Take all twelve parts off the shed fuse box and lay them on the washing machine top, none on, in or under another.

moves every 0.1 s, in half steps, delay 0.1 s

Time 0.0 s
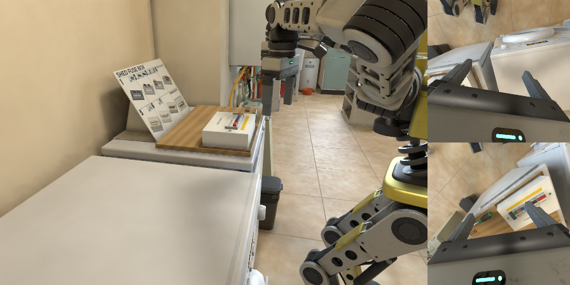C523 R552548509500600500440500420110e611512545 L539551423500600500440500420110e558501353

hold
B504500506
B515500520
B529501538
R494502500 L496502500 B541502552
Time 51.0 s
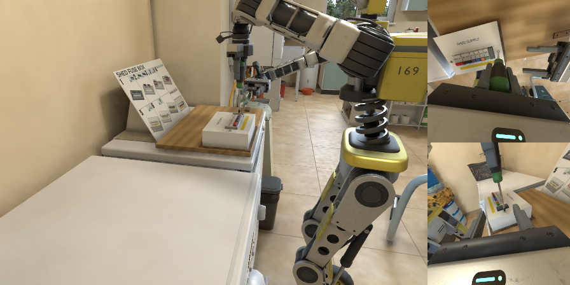C523 R535569543457514411410500544060e625533585 L523551526500600500546500589029e527489454

L498498499500392500500
L499498498500394500500
L500500500499394502500
L500500500498392501500
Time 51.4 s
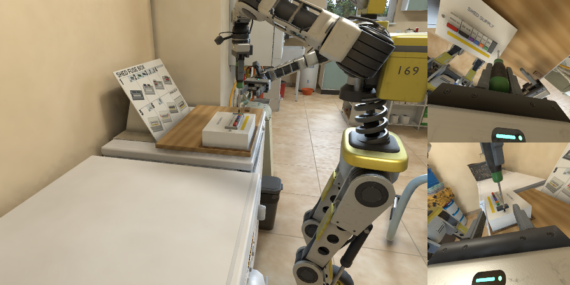C523 R535569543457514411410500544060e625534585 L523550525500600500470500595029e529485454

L499500498500392500500
L499498498500406500500
L499498498500428500500
L500498500498456501500
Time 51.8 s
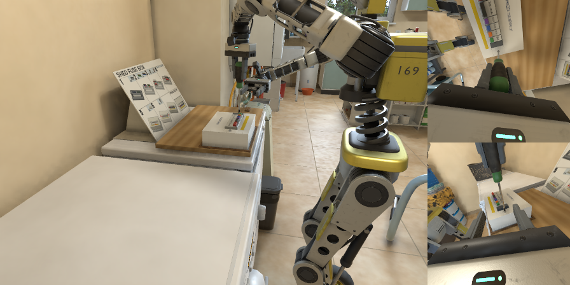C523 R535569543457514411410500544060e625534585 L523550525501600500417500555029e531483454

L500500500499480502500
hold
hold
hold
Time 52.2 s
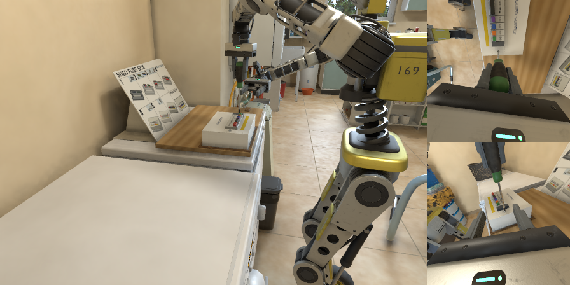C523 R535569543457514411410500544060e625534585 L523550525500600500412500548029e531482455

hold
hold
L498500499500500500500
hold
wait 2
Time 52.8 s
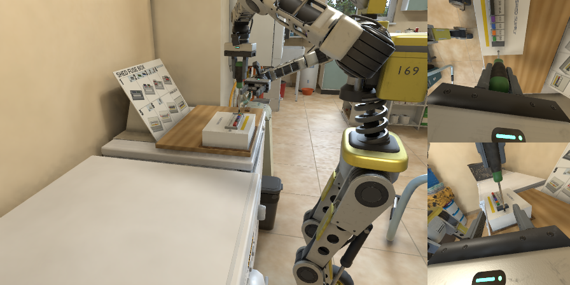C523 R535569543457514411410500544060e625534585 L523550525501600500412501548029e531482454

L500496500
L500492500
L499490498
L500492500500504500500
L500494500500520500500
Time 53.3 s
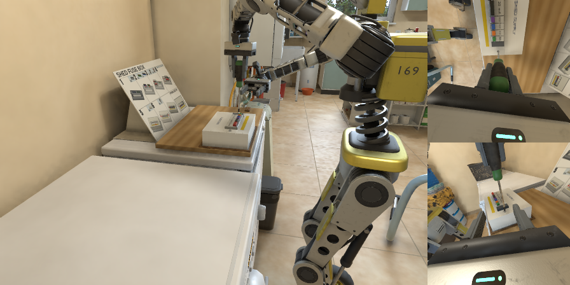C523 R535569543457514411410500544060e625534585 L523549525500600500412500548029e531482454

L500496500500542500500
L500498500500570500500
L501500502500594500500e494510500
L499502502500606500500
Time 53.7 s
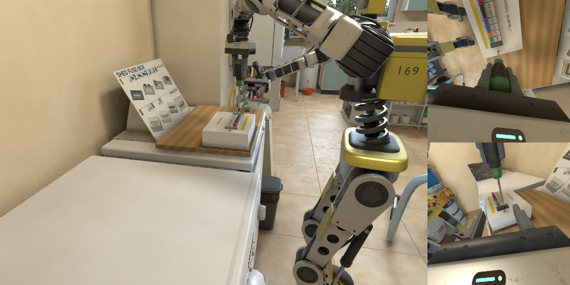C523 R535569543457514411410500544060e625534585 L523548525500600500437500578029e530483454

L501500502500608500500
L500500500500608500500
L500500500500608500500
L502500501500606500500
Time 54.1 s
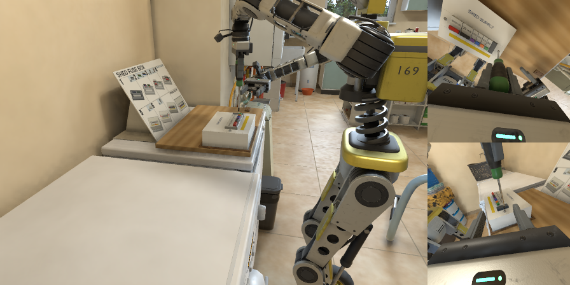C523 R535569543457514411410500544060e625534585 L523549525500600500502500600029e528486454

L502500501500606500500
L501500502500608500500
L500500500500608500500
L502500499500608500500
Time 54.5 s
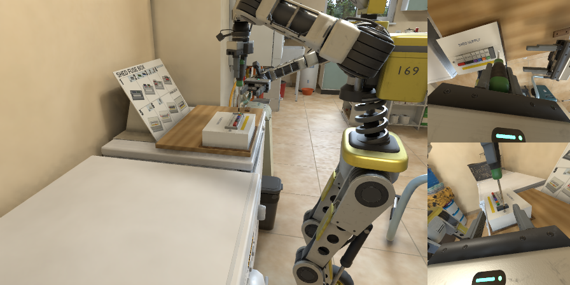C523 R535569543457514411410500544060e625534585 L523549526500600500579500562029e526490454

L502500499502608499500
L502498499500608500500
L502498499500608500500
L502500499500608500500
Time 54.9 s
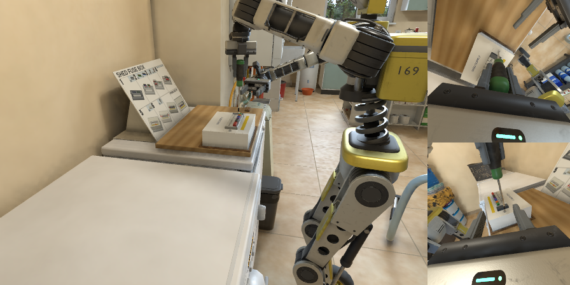C523 R535569543457514411410500544060e625534585 L523548525500600500599500487029e524493453

L499500498500608500500e496506501
L500500500500606500500
L500498500500606500500
L499500498500608500500
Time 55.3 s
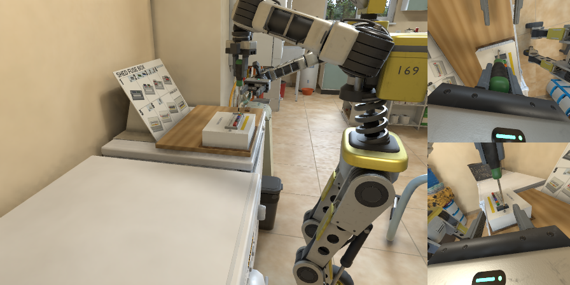C523 R535569543457514411410500544060e625533585 L523549525500600500568500427029e524494453

L499500498500608500500
L499500498500608500500
L500498500500604500500
L500500500500584500500
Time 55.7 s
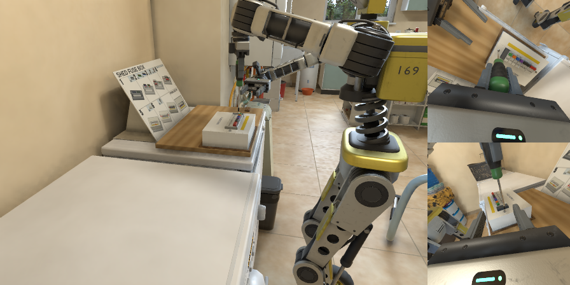C523 R535569543457514411410500544060e625533585 L523549525500600500496500400029e523497453

L500500500500558500500
L500504500500530500500
L500506500
L500508500500502500500
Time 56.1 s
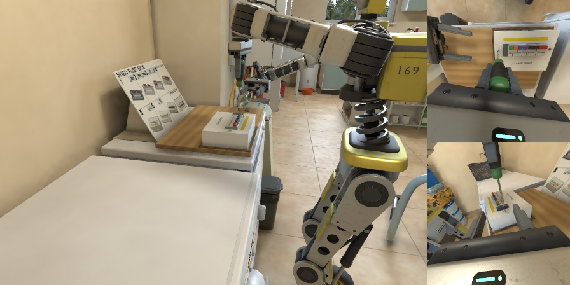C523 R535569543457514411410500544060e625533585 L523549525500600500452501412029e522499453

L500508500500498500500
L500506500500480500500
L500502500498458501500
L500502500499428502500
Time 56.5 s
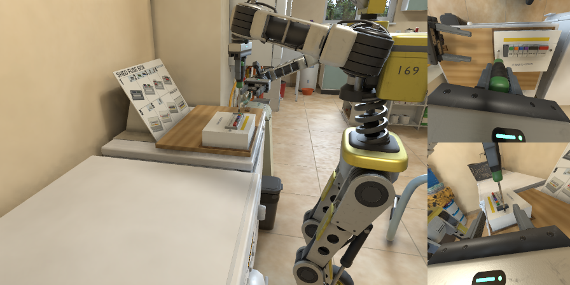C523 R535569543457514411410500544060e625533585 L523550525501600500461501408029e522499453

L500502500501406502500
L498502501500394500500e504486499
L498500501500392500500
L501500502499392502500
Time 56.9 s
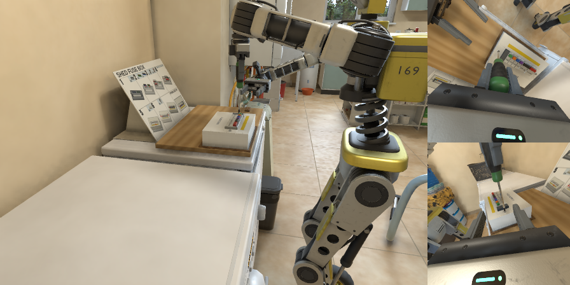C523 R535569543457514411410500544060e625534585 L523550525501600500528500404029e523497453

L499500502499392502500
L498500501500392500500
L498500501500392500500
L498498501501394502500
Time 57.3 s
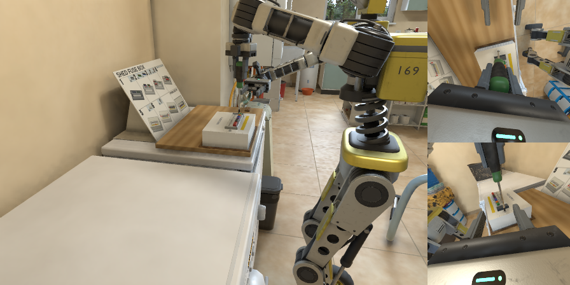C523 R535569543457514411410500544060e625534585 L523550525501600500588499453029e524495453

L498498501499394502500
L498498501499392502500
L496498501501392502500e509480502
L496498499501392502500
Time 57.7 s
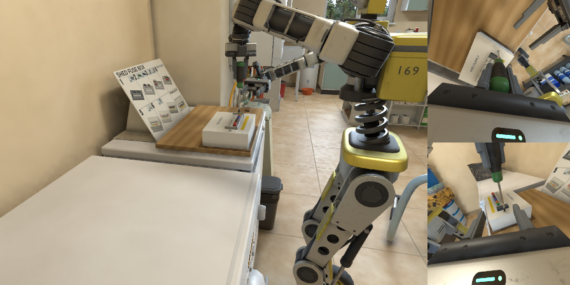C523 R535569543457514411410500544060e625533585 L523550526501600500596499529029e525492453

L498498499499392502500
L498500499499392502500
L498500499498392501500
L498500499500392500500
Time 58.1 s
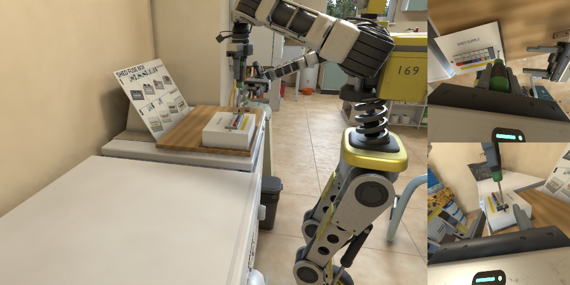C523 R535569543457514411410500544060e625533585 L523550525500600500546500589029e526489454

L500500500500392500500
L500500500499392502500
L500500500499392502500e516480504
L499500498500394500500
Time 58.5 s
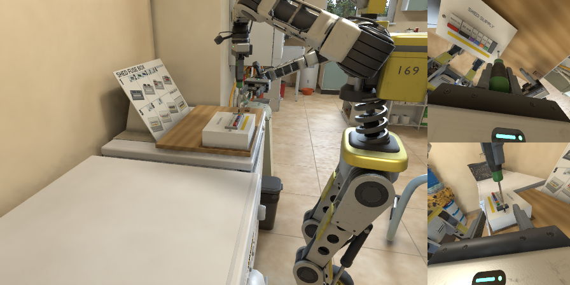C523 R535569543457514411410500544060e625534585 L523550525500600500469500595029e529486454

L499500498500398500500
L499500498500416500500
L500500500501440502500
L500500500501470502500
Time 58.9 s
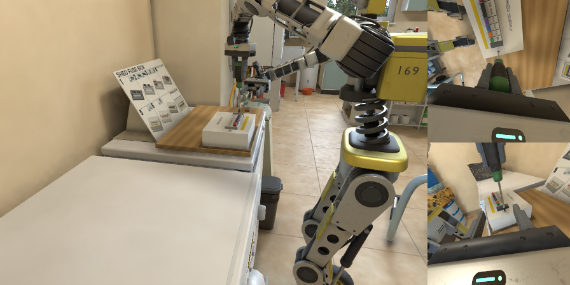C523 R535569543457514411410500544060e625534585 L523550525501600500417500555029e530483454

hold
hold
L498498501
hold
L498496501
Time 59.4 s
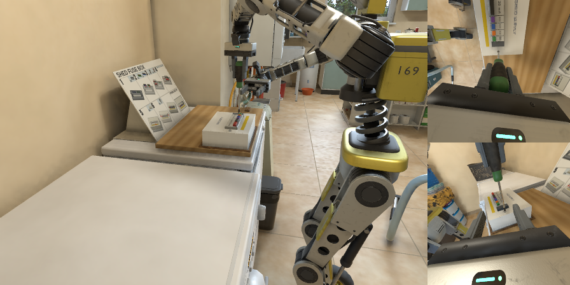C523 R535569543457514411410500544060e625534585 L523550525500600500413500548029e531482454

L500494500
L500492500
L502490499
L500488500
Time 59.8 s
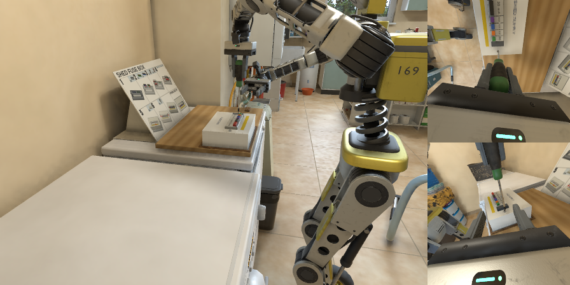C523 R535569543457514411410500544060e625534585 L523549525500600501413500549029e531482454

L500490500
L500492500500498500500
L500492500
L500494500
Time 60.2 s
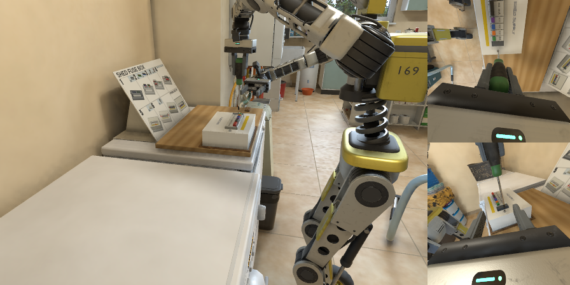C523 R535569543457514411410500544060e625534585 L523547525500600500412500548029e531481454

L500496500
hold
hold
hold
L502500501498514501500
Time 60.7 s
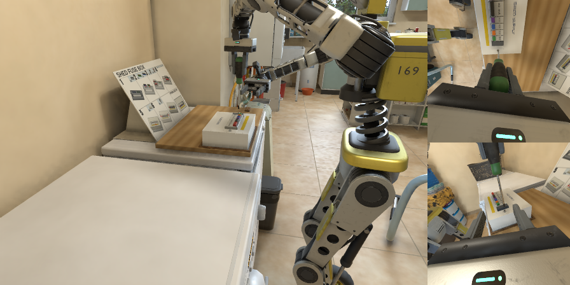C523 R535569543457514411410500544060e625534585 L523546525500600501412500548029e531481454

L503502503498526501500
L502502501500538500500
L500500500500548500500
L498500501500572500500
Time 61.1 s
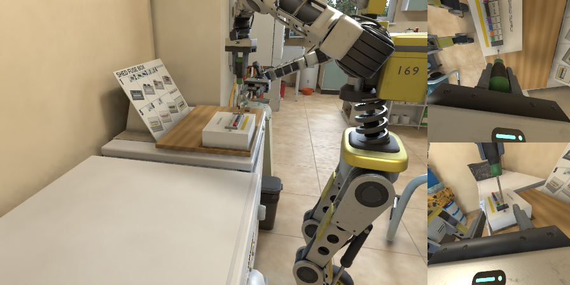C523 R535569543457514411410500544060e625534585 L523546525500600500424500566029e531482454

L501502502499594498500
L499504502500606500500
L499502502500608500500
L501502502500608500500
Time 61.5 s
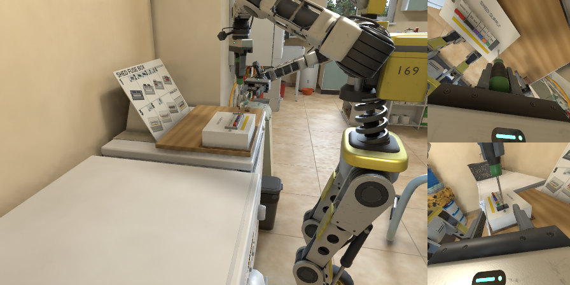C523 R535569543457514411410500544060e625534585 L523547526500600500474500596029e529485454

L501502502500608500500e494512500
L500502500500608500500
L502500499500608500500
L502502501500608500500
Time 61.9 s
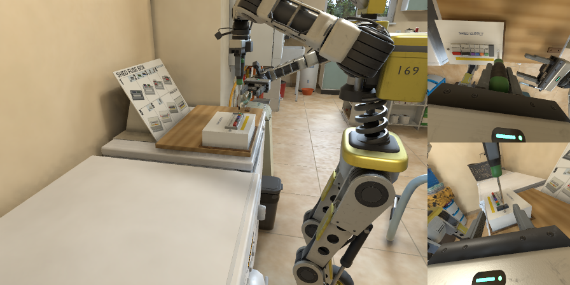C523 R535569543457514411410500544060e625533585 L523547526500600500550500586029e527488454

L501502502500608500500
L502502501500608500500
L502500499500608500500
L502502499499608498500
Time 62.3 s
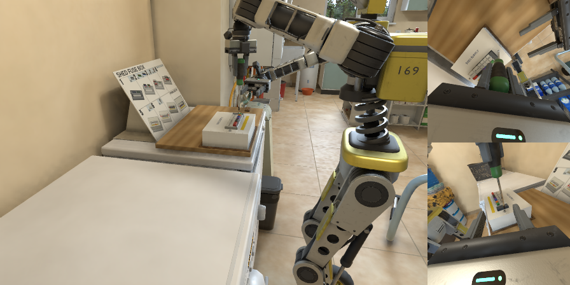C523 R535569543457514411410500544060e625533585 L523548526499600500599501515029e525492454

L500502500499608498500
L502502499500608500500
L501502498500608500500
L501502498500608500500e497504497
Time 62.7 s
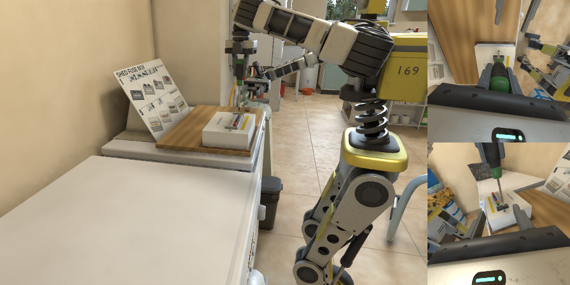C523 R535569543457514411410500544060e625534585 L524548526500600500580500440029e524495454

L499502498500608500500
L499502498500608500500
L501502498499608498500
L499500498500608500500
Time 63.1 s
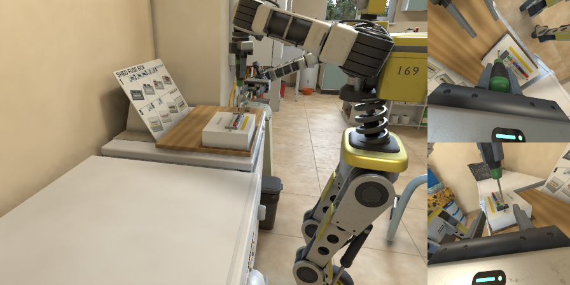C523 R535569543457514411410500544060e625534585 L524549526500600500523500403029e523496453

L499502498500608500500
L499502498500608500500
L498502501500604500500
L498500501500584500500
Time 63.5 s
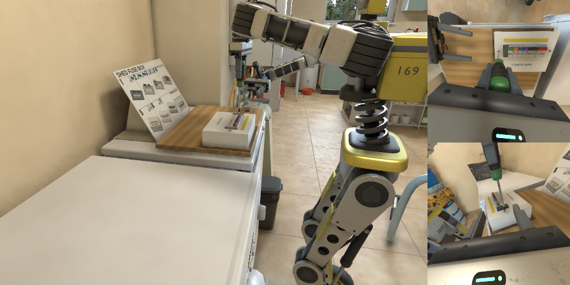C523 R535569543457514411410500544060e625534585 L523549525500600500439500421029e522499453

L500500500500560500500
L500500500500532500500
hold
hold
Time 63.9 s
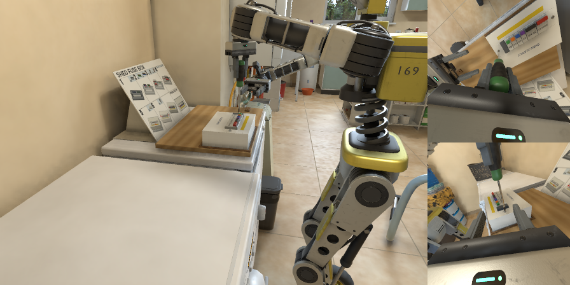C523 R535569543457514411410500544060e625534585 L523549525500600500414500449029e522500453

hold
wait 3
L502498499
hold
hold
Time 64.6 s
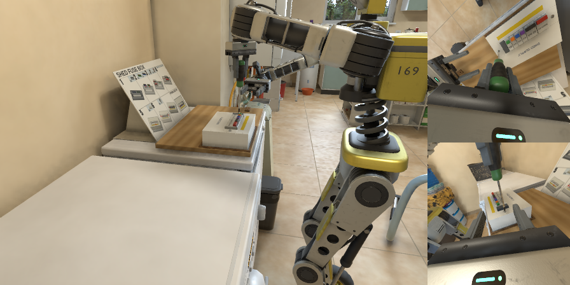C523 R535569543457514411410500544060e625534585 L524549525500600500414500449029e522500453

hold
L500504500
L499508498
L499510498
L500510500500498500500
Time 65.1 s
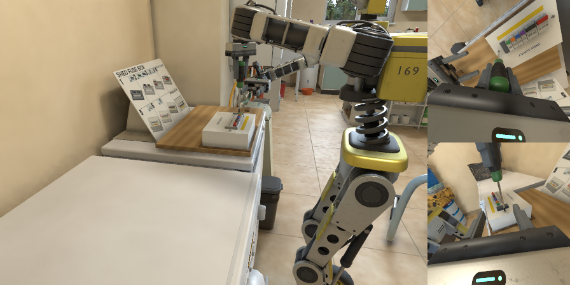C523 R535569543457514411410500544060e625534585 L523550525500600500414500449029e522501453

L500508500500482500500
L500506500498460501500
L501506502498430501500
L502506499500408500500
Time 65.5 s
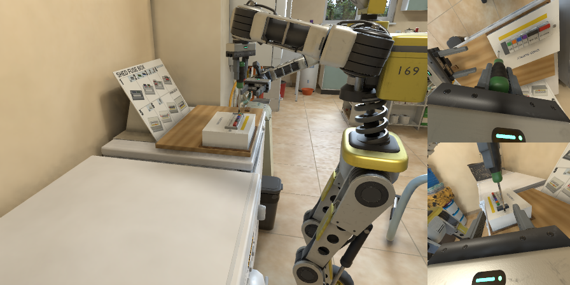C523 R535569543457514411410500544060e625534585 L524551525500600500432500426029e522500453

L502506499500396500500
L500506500500394500500e502490501
L501506502498394501500
L501506502498394501500
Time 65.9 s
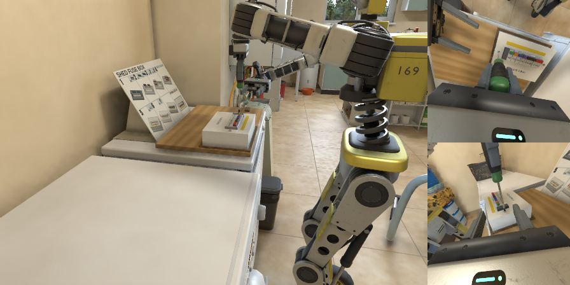C523 R535569543457514411410500544060e625534585 L524551525500600500492500400029e522499453

L500506500498394501500
L500506500500394500500
L500506500500394500500
L500506500500394500500
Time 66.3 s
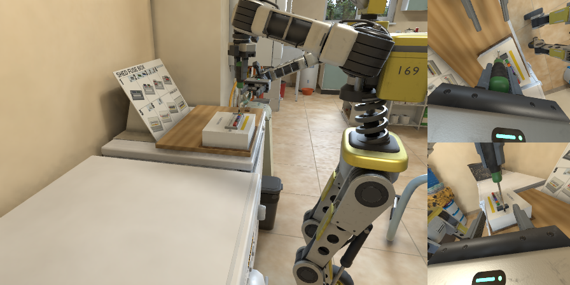C523 R535569543457514411410500544060e625534585 L524550526500600501571501429029e523496453

L500506500498394499500e507486502
L498506501498394499500
L500506500498394501500
L500506500498394501500
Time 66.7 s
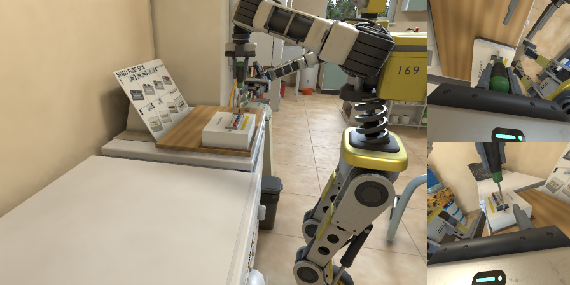C523 R535569543457514411410500544060e625533585 L523550526500600500600500499029e524493454

L500506500500394500500
L499506498500394500500
L499506498500394500500
L498506501499394498500
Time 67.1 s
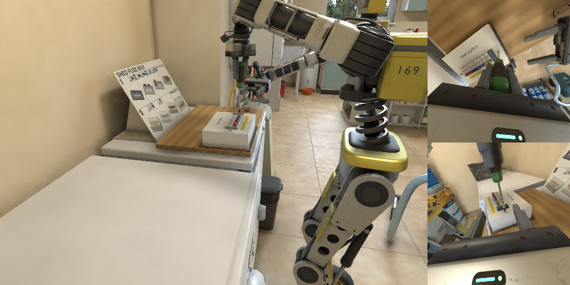C523 R535569543457514411410500544060e625533585 L523550526500600501573500569029e525491453

L500506500498394499500
L500506500498394501500
L501506498500394500500e511480501
L499506498500394500500
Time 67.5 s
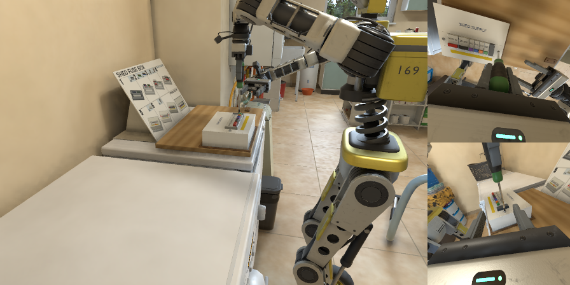C523 R535569543457514411410500544060e625533585 L523550525500600500504500600029e527488454

L500508500500394500500
L500508500498398501500
L500506500500418500500
L499506498500442500500
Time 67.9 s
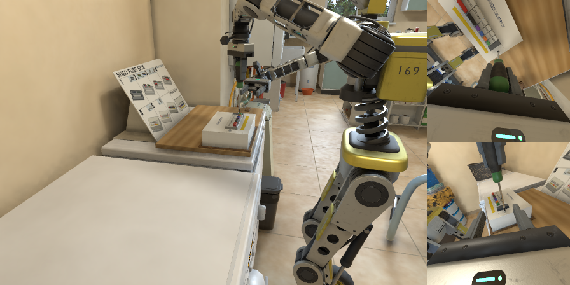C523 R535569543457514411410500544060e625534585 L523550525500600500439500579029e529485454

L500506500500468500500
hold
hold
hold
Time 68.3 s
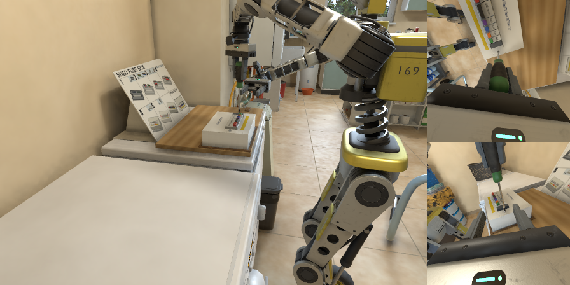C523 R535569543457514411410500544060e625534585 L523550525500600500428500570029e530484454

L500502500
L500498500
L500494500
L500490500500502500500
L500492500500520500500
L500498500500542500500
L501500502500570500500
